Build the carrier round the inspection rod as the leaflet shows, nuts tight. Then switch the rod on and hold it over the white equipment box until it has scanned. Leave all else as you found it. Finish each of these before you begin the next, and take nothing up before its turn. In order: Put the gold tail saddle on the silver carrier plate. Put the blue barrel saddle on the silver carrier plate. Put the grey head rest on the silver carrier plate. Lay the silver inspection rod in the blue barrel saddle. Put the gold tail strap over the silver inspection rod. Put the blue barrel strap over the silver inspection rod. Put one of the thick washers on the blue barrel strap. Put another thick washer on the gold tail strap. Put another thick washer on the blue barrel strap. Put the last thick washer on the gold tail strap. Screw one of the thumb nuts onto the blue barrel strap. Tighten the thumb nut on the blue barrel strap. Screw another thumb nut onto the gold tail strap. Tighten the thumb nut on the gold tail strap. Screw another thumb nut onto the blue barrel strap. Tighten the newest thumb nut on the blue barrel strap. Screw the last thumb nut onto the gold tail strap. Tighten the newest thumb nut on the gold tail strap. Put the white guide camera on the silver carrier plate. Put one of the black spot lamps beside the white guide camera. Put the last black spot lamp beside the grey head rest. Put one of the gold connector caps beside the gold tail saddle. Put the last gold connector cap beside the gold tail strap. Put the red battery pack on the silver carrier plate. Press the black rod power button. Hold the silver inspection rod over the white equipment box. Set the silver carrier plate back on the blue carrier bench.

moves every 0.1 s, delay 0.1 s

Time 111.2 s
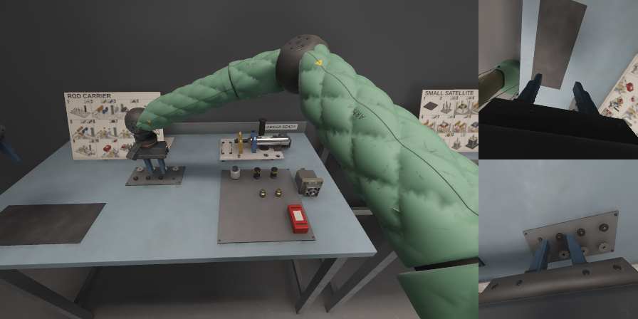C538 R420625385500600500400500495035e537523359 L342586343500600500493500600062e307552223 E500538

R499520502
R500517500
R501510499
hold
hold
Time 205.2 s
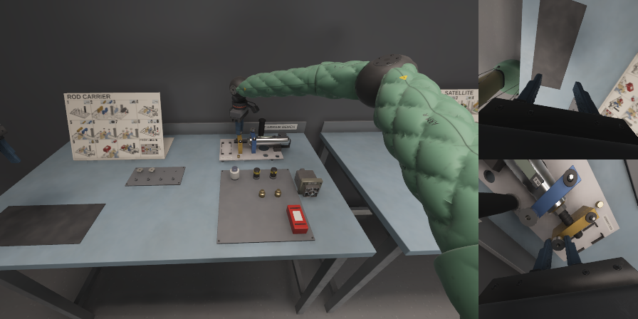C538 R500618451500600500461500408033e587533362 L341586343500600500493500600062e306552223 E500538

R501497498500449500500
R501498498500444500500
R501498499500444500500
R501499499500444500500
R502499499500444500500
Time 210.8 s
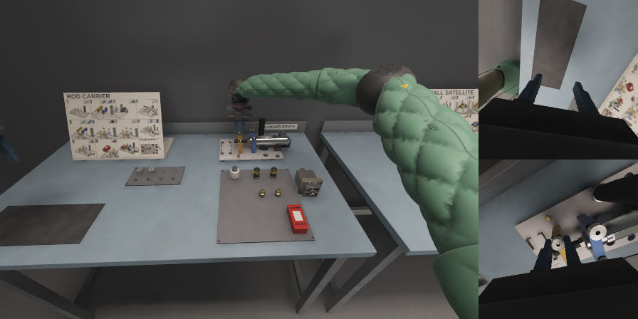C538 R500618450500600500598500481023e589538362 L341586343500600500493500600062e306552222 E500538

R501498499500536500500
R501498499500515500500
hold
hold
hold
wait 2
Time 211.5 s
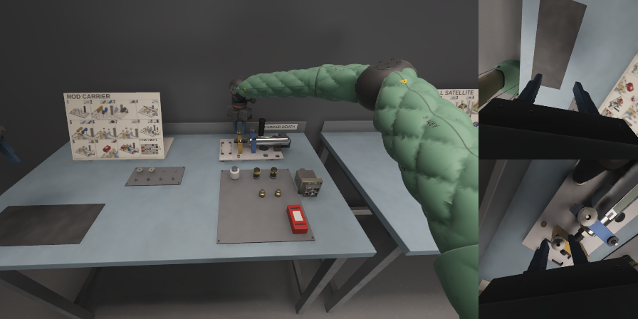C538 R500618450500600500582500443038e588535362 L341586343500600500493500600062e306552222 E500538

R501498499
R501490499
R501479499
R501464498e491486499
R500453497500499500503
R493452494500492500500
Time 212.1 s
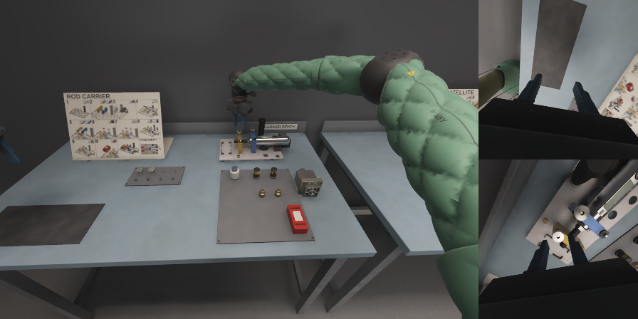C538 R500608450500600500582500443038e588530361 L341586343500600500493500600062e306552222 E500538

R484461489500482500500
R474475484500469500500
R466486481500458500500
R462495478500454500500
R462497477500453500500
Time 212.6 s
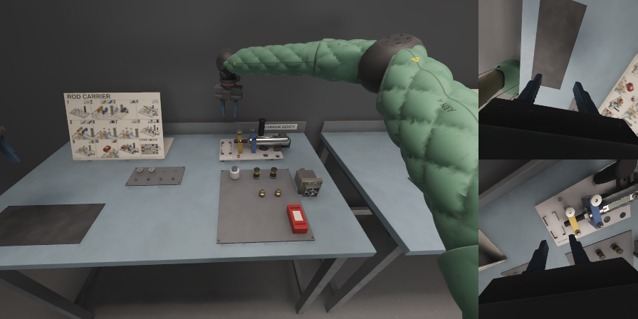C538 R487593443500600500600500492041e584523360 L341586343500600500493500600062e306552223 E500538

R460497476500452500500e472509505
R461497476500453501500e470506505
R460496475500452501500e470509505
R461496477500454500500
R460498477500453500500
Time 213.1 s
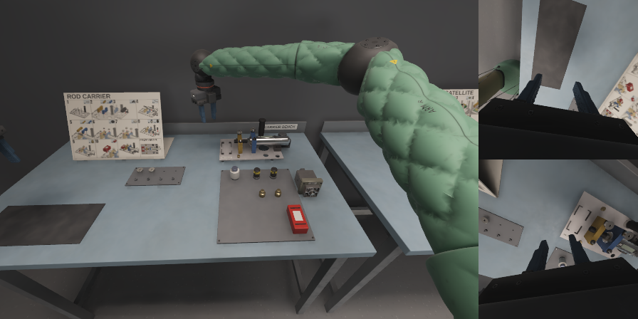C538 R465592431500600500568500573041e574525362 L342586343500600500493500600062e306552223 E500538

R461498477500453500500
R462497476500453500500
R462496476500453501500
R460497476500453501500
R461497477500453500500e459509500
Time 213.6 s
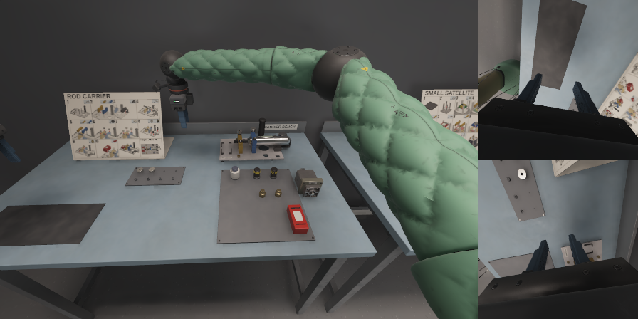C538 R443591418500600500485500599041e560529363 L342586343500600500493500600062e307552223 E500538

R461497477500453500500
R460497476501453500500
R461497476501453500500
R461497476500453500500
R465501478500454500500
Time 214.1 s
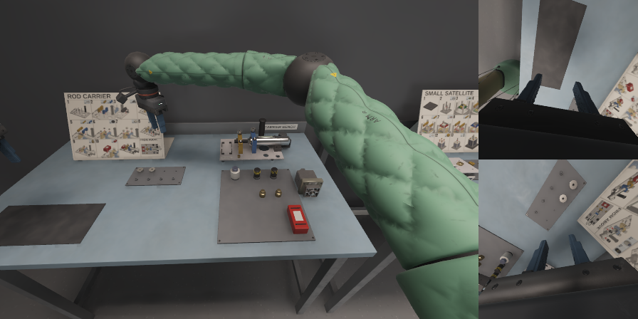C538 R421590406500600501414500550041e543532362 L342586343500600500493500600062e307552223 E500538

R470505481500456500500
R477513486500468500500
R485521490500484501500
R492528494500494501500
R498530497
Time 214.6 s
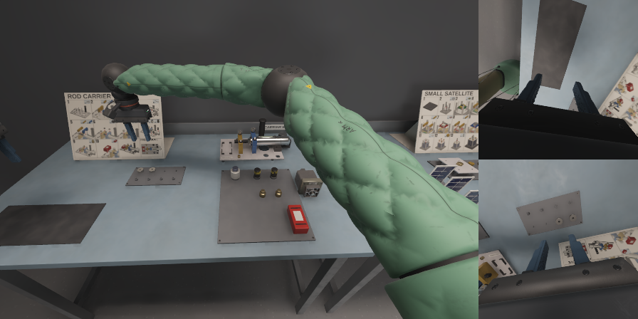C538 R408598398500600500400500495041e530538361 L342586343500600500493500600062e307552223 E500538

R500531498500500500500
R501532499
R501533499
R501532499
R501528499
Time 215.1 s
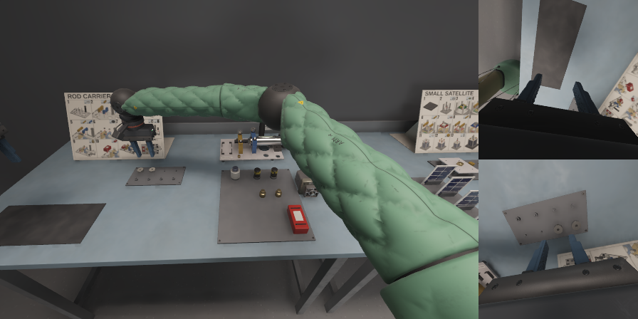C538 R407617398500600500400500495041e529548362 L342586343500600500493500600062e307552223 E500538

R501523499
R501513499
hold
R501498498
hold
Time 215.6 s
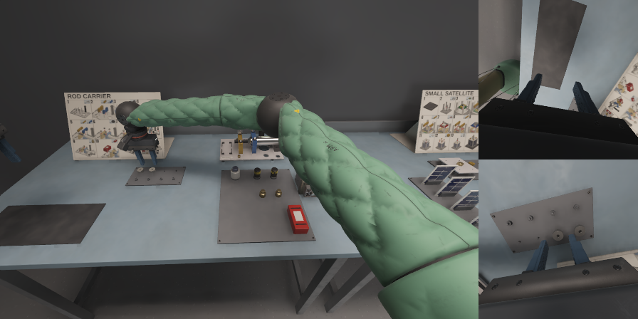C538 R407625398500600500400500495041e528554362 L342586343500600500493500600062e307552223 E500538

hold
hold
R501509501
R502519502
R502523501
R501518500
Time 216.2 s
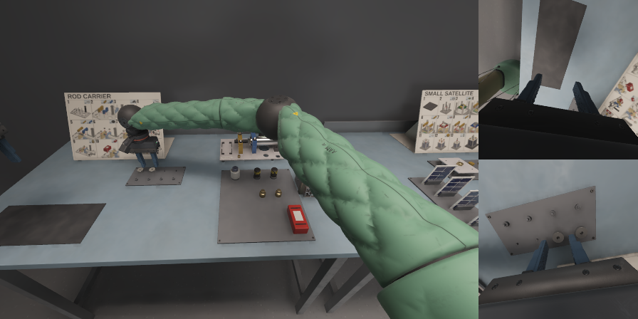C538 R407630399500600500400500495041e528556362 L342586343500600500493500600062e307552223 E500538

R501510499
R501502498
hold
R501498499500500500460
hold
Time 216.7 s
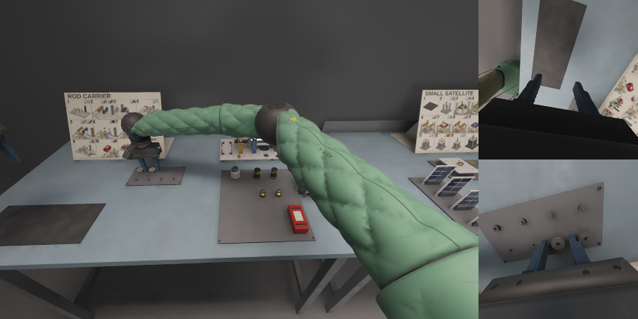C538 R407636399500600500400500495041e528559361 L342586343500600500493500600062e307552223 E500538

hold
hold
hold
hold
R501488499
R502477499
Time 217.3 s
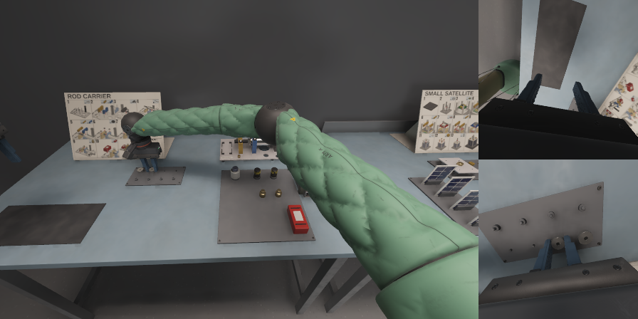C538 R407635399500600500400500495024e527559361 L342586343500600500493500600062e307552223 E500538

R508466501e500484500 Le500502505
R517461503
R531465508
R543477512
R549487515
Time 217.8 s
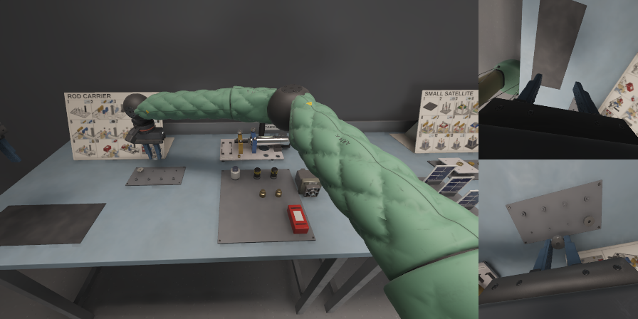C538 R416619402500600500400500495024e536549363 L342586343500600500493500600062e307552223 E500538

R551491515
R550492514
R549492514
R549492513
R550492513
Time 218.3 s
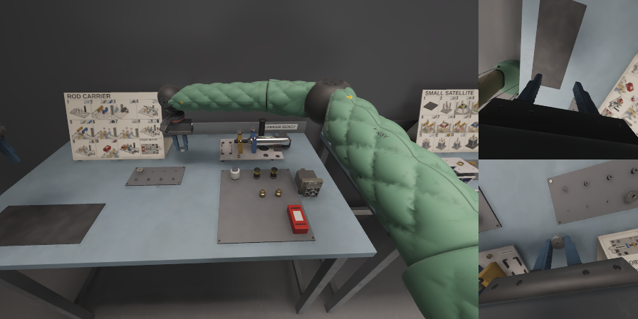C538 R443615410500600500400500495024e560546366 L342586343500600500493500600062e307552223 E500538

R550492514
R552492515e533497497
R551493515
R550492514
R550492514
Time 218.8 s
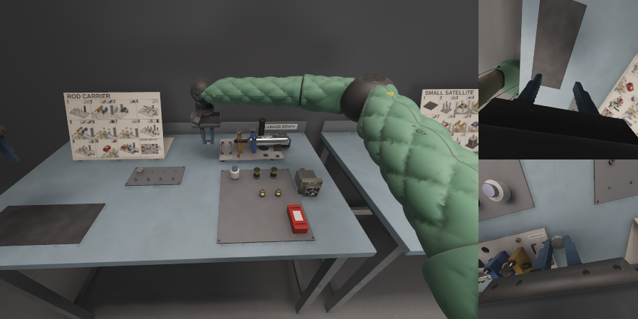C538 R470611419500600500400500495024e582543364 L342586343500600500493500600062e306552223 E500538

R550492514
R550492514
R550492514
R550492514e525499492
R550493514e525499491
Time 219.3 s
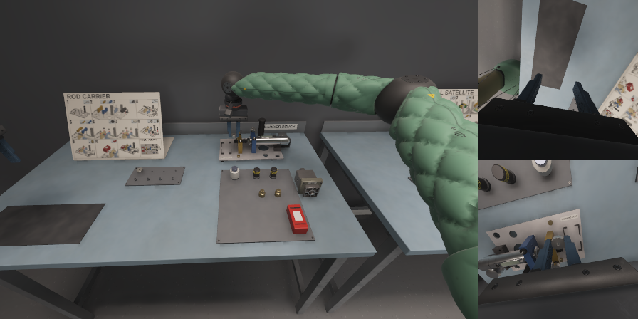C538 R496608427500600500400500495024e602543360 L341586343500600500493500600062e306552223 E500538

R549494514e522501492
R543497512
R528505507
R513512503
R505510501
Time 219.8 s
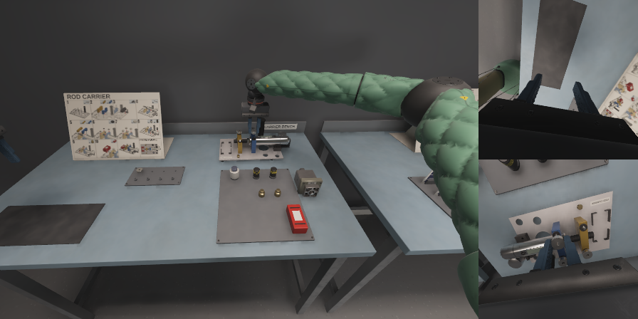C538 R516608433500600500400500495024e615542355 L341586343500600500493500600062e306552223 E500538

R502502500501500500500
R501498499
hold
hold
hold
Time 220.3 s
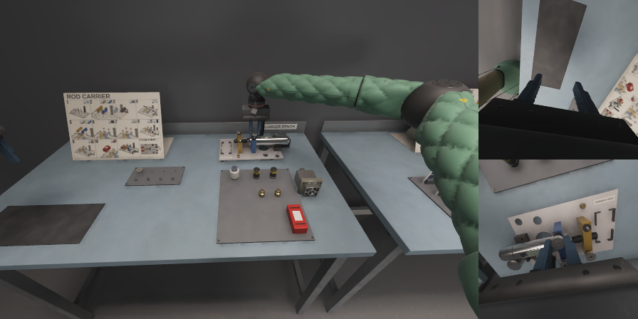C538 R517610434500600501400500495024e616544354 L341586343500600500493500600062e306552223 E500538

R501500499
R501501499
R501503498
R501503498
R501504499
R501503499
